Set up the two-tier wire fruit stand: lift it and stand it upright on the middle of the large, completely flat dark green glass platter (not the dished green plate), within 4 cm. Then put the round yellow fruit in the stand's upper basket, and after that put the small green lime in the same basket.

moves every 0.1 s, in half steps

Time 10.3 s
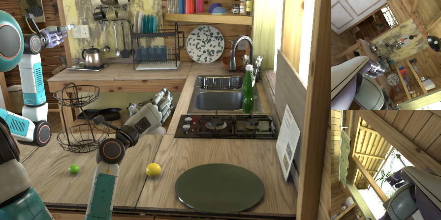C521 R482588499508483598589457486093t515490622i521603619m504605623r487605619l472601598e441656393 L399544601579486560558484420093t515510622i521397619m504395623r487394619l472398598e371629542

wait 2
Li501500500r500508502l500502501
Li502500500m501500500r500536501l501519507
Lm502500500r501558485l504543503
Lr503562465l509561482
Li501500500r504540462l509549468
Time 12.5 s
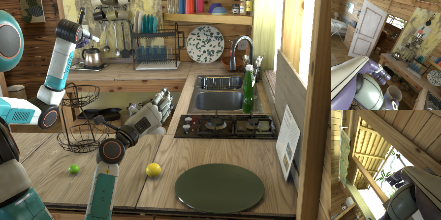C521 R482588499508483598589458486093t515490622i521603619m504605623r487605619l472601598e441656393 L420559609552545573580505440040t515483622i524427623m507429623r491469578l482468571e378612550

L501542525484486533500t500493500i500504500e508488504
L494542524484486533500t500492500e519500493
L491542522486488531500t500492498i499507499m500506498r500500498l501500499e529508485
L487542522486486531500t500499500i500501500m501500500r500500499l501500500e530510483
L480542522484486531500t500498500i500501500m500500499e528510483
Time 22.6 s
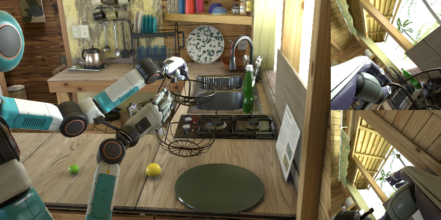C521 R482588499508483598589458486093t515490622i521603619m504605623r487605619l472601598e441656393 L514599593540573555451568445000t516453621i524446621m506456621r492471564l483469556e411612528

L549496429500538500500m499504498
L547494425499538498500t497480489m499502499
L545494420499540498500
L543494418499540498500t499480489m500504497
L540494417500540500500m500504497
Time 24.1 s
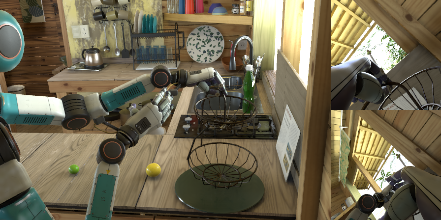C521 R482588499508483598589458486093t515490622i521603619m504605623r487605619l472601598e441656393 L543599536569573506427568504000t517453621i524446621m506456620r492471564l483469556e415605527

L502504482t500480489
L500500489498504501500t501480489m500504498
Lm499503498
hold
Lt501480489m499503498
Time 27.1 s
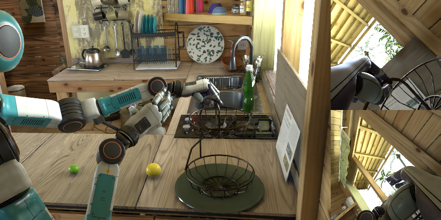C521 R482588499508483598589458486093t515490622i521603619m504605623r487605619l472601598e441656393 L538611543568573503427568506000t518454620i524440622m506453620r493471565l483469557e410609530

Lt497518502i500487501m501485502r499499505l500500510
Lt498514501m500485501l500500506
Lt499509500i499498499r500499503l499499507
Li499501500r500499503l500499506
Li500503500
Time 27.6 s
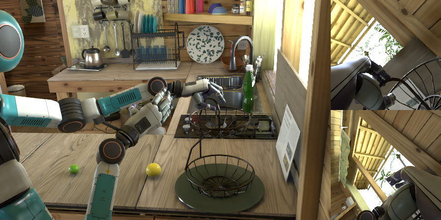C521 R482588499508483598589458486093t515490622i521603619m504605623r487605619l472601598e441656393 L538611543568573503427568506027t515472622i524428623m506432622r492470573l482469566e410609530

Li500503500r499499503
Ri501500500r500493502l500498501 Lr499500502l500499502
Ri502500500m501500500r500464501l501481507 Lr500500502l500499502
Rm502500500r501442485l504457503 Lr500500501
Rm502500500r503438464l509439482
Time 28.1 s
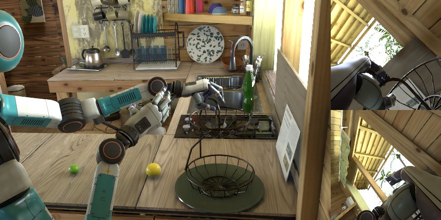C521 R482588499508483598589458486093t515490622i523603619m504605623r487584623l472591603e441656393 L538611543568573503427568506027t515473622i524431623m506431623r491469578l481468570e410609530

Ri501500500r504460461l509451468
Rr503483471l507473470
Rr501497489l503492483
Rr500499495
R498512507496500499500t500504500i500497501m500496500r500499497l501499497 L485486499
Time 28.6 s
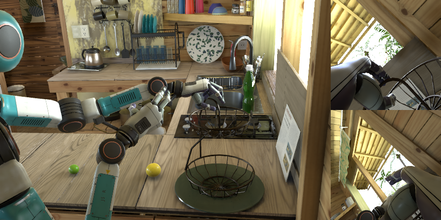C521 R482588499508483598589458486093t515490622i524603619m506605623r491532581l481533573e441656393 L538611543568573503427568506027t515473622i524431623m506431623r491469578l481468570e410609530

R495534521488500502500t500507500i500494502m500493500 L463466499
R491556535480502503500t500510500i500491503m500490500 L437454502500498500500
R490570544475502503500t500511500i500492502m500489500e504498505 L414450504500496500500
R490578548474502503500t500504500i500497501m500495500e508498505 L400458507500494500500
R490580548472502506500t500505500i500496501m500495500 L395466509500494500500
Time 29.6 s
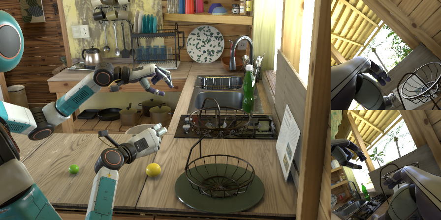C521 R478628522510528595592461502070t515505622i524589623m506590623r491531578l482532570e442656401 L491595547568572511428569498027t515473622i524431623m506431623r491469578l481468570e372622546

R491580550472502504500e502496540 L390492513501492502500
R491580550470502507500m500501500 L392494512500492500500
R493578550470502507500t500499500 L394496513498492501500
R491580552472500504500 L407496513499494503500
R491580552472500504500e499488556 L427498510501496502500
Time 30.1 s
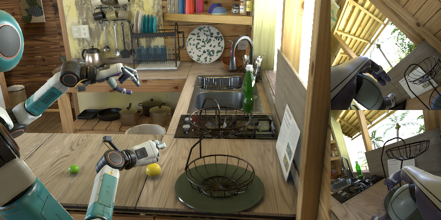C521 R476649535509550586594467509070t515505622i524591623m506591623r491531578l482532570e441655413 L464594550567572516428569493027t515473622i524431623m506431623r491469578l481468570e345621549

R493578551472502504500e500486559 L455500504
R496578553472502504500e495482563
R496568548476502504500e492482560 L498500501
R497552539480502503500e501478551
R497532522488500502500e510482533
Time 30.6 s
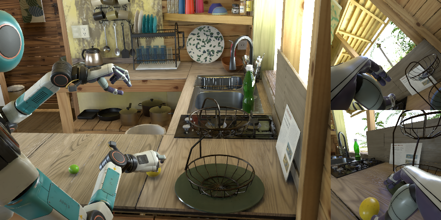C521 R474672549508571570595473516071t515505622i524591623m506591623r491531578l482532570e440650429 L456594551567573517427568492027t515473622i524431623m506431623r491469578l481468570e338620549

R499510509494500502500
R500500500498500501500 L499498498
hold
hold
R501512508e508494510
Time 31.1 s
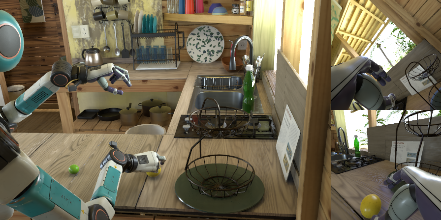C521 R474673550508573568595474517071t515505622i524591623m506591623r491531578l482532570e441649431 L456593551567573517427568493027t515473622i524431623m506431623r491469578l481468570e338620549

R503530525t500501500e520480525
R505538537t500504500i500497500m500496500e521470539
R505538537t500505500i500496500m500495500e512468545
R503532531i500495500m500495500e504472539
R502524523t500503500i500494500m500495500e501478532
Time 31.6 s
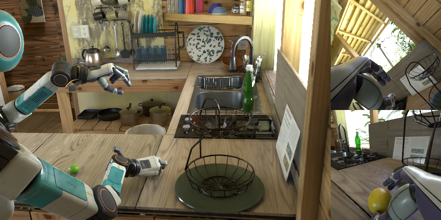C521 R475683559508573568595474516061t515509622i524586623m506586623r491531578l482532570e444642441 L456593551567573517427568493027t515473622i524431623m506431623r491469578l481468570e338620549

R502514512i500493500m500495500e499486520
R501504504t500502500i500493500m500495500e500494506
Rt500502500i500493500m500495500
Rt500499500i500499500m500495500
Rm500495500
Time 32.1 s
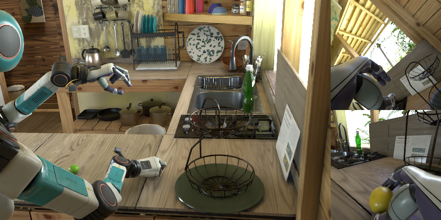C521 R476684560508573568595474517055t515510622i524580623m506579623r491531578l482532570e444640443 L456593551567573517427568493027t515473622i524431623m506431623r491469578l481468570e338620549

Ri500501500m500498500
Rt500509499i500496500m500497499r500500499
Rt500516498i499492500m500495499r500499496l501500497
Rt500520497i499490500m500492498l502499496
Rm500491498r500499496
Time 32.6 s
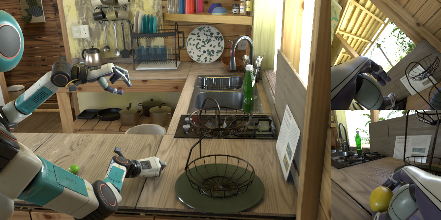C521 R476685560508573568595474517051t515512622i524579623m506578623r491531576l482531568e444640443 L456593551567573517427568493027t515473622i524431623m506431623r491469578l481468570e338620549

Ri499489499m500489497r500499496l502500496
Rt501517497r500499496l501499496
Rr500499496l501499496
Ri499491499m500490498r500499496l501499496
Rr500499496l501500497
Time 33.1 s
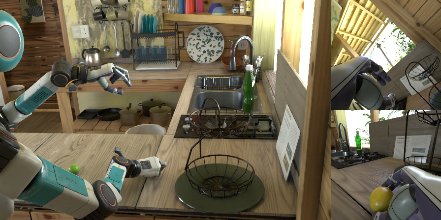C521 R476684560508573568595474517050t515513622i524578623m506578623r492529571l483530562e444640443 L456593551567573517427568493027t515473622i524431623m506431623r491469578l481468570e338620549

R500484500r500499496
R500462500r500499496l500501498e525490493
R502446499e544480492
R501442497r500500496l500501498e549472495
R499456498e537476497
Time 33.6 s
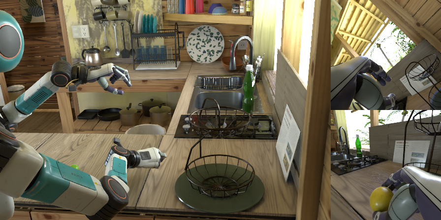C521 R476673560508573568595474516050t515513622i524578623m506578623r492528566l483531557e452636442 L456593551567573517427568493027t515473622i524431623m506431623r491469578l481468570e338620549

R498478501e517486500
Rr500500497
hold
hold
R501482496499498498500
R505454490496496495500
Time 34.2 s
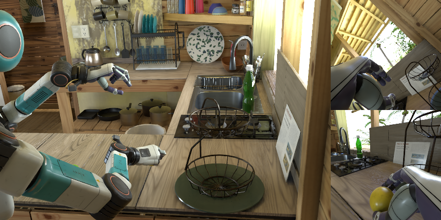C521 R476671560508573568595474517050t515513622i524578623m506578623r492528564l483531556e455634441 L456594551567573517427568493027t515473622i524431623m506431623r491469578l481468570e338620549

R512426481492492490500
R519410470491490486500e557472471
R523404464491490486500e562464467
R529404462491488486500e560460467
R531404461491488486500e558456466
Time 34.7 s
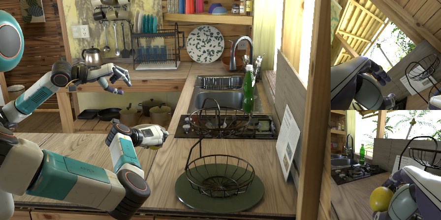C521 R480650553511577563590466526050t515513622i524578623m506578623r492528564l483531556e469627434 L456593551567573517427568493027t515473622i524431623m506431623r491469578l481468570e338620549

R534404460491490486500e556452467
R537406461491490486500e554448467
R541408462491488486500e550446467
R546410462491488486500e547442466
R548412463491490486500e543438467
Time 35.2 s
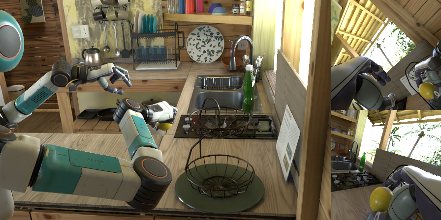C521 R491625542515580558582457539050t515513622i524578623m506578623r492528564l483531556e483613424 L456593551567573517427568493027t515473622i524431623m506431623r491469578l481468570e338620549

R554416467489490487500
R560416472489488487500
R570422475491488486500
R576430481490490484500
R585438488490490484500
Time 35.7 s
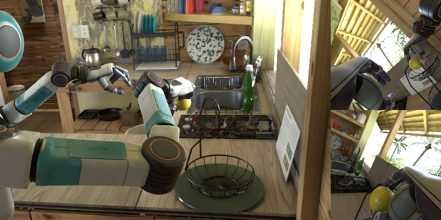C521 R510602534521584551570451552050t515513622i524578623m506578623r492528564l483531556e491597417 L456593551567573517427568493027t515473622i524431623m506431623r491469578l481468570e338620549

R590446497491490486500e514444491
R597462503491490486500e508450499
R601476508493488486500e503462514
R597500514493488486500e498472524
R592526518491490486500
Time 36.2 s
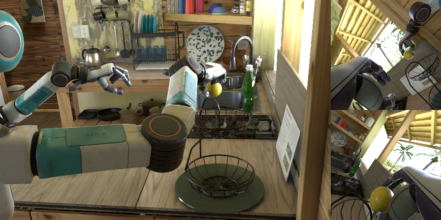C521 R537594535526585546557448564050t515513622i524578623m506578623r492528564l483531556e493585419 L456593551567573517427568493027t515473622i524431623m506431623r491469578l481468570e338620549

R568544516491492488500
R536556510494494489500
R512544504497496492500
R502520499
hold
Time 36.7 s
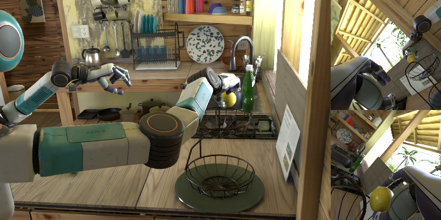C521 R547604537530585543549447569050t515513622i524578623m506578623r492528564l483531556e491586423 L456594551567573517427568493027t515473622i524431623m506431623r491469578l481468570e338620549

hold
R498504501
R498524501
R497544499
R499554498
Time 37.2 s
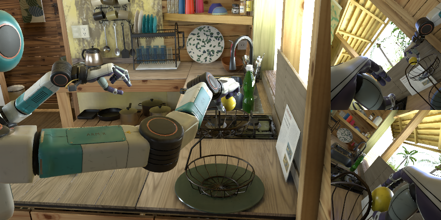C521 R546609537531585543549447569050t515513622i524578623m506578623r492528564l483531556e491589423 L456593551567573517427568493027t515473622i524431623m506431623r491469578l481468570e338620549

R499552498
R499548498
R499540498t501513498i498493500m500493499
R500528500t500505500i499498500m500498500r500500499
R498520501t500499500i501500500m500501500r500500501
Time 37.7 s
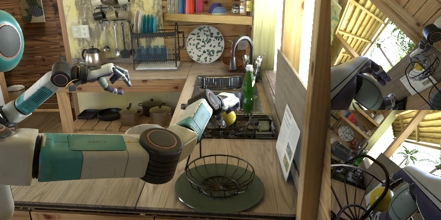C521 R547621537531585543549447569051t515512623i524579623m506578623r492528564l483531556e489596423 L456593551567573517427568493027t515473622i524431623m506431623r491469578l481468570e338620549

R498508501i501500500r499500500
R497502499i500501500m500501500r500500499
Rt500499500m500501500r500500499
Rt500497500i499503500m500503500
Rt500494499i499508499m500508499r500500503l500499503
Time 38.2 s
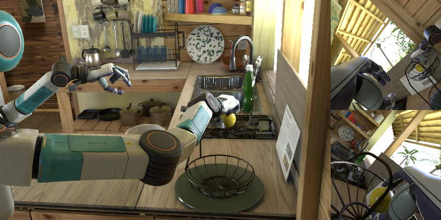C521 R546623537531585543549447569055t515510623i524580623m506580623r492528565l483531557e489597423 L456593551567573517427568493027t515473622i524431623m506431623r491469578l481468570e338620549

Rt500496499i500507500m500506500l500500505
Ri500504500r499502507l499501510
Rt500501500r499501506
R500492500t500503500l500500504 L498510501497496499500t500503500i500497500m500497500
R499474498r500501503l500501502 L496534501493490498500t500507500i500493500m500493500
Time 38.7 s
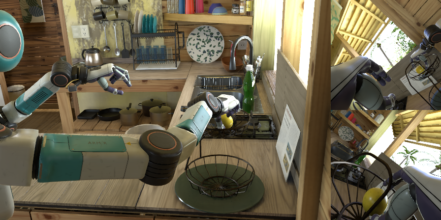C521 R546622537531585543549447569065t515506622i524587623m506587623r491530573l482531565e489597423 L456594551567573517428568492027t515473622i524431623m506431623r491469578l481468570e338620548

R497452492r500501503l500501502e510472488 L489558500489484498500t500510500i500490500m500490500
R492432477r500501503e517464470 L479576501483478495500t500511500i500489500m500489500
R486426456500502500500r500501503l500501504 L470584505481474494500t500509500i500492500m500492500
R477434430500504500500 L460584506482472496500
R470446411500506500500 L450582510482472496500
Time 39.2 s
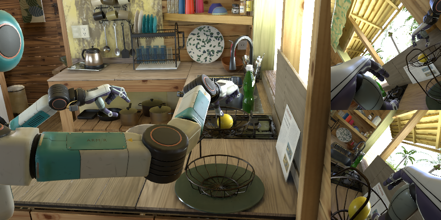C521 R544608531531585543550447568063t515508622i524587623m506587623r491531577l482532569e493590412 L451612552566573519434568469053t515486622i524418623m506418623r491469578l481468570e331637532

R466460402500506500500 L445576512480472497500
R465472398498506501500e506494400 L439572514480472497500
R464480396498506501500e500492400 L436568513482472496500
R465484393500508500500e493492398 L433566514482472496500
R465488393501508502500e486490399 L431564515482474496500
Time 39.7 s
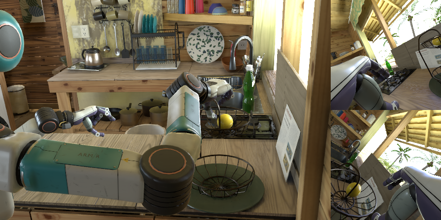C521 R535598503535584541554446565063t515508622i524587623m506587623r492531578l482533570e494589385 L435632556564574522448562442056t515488622i524417623m506417623r491469578l481468570e319649508

R464494396499506503500 L429562515482474496500
R465496398498506501500 L428558518480472497500
R468496407498506501500 L425556517479472495500
R475498426499506503500 L423554517482472496500
R484498450 L424552519482472496500
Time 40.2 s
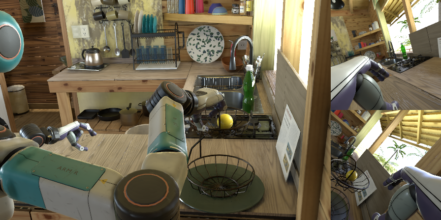C521 R526596475537585538559447561063t515508622i524587623m506587623r492531578l482533570e487586360 L413650561561575524471550419056t515488622i524417623m506417623r491469578l481468570e312652485

R494500477 L424552519482474496500
R498502494 L424552519482474496500
L422550520482472496500
L423550522479472495500e480486469
L423550522479474495500e474482482
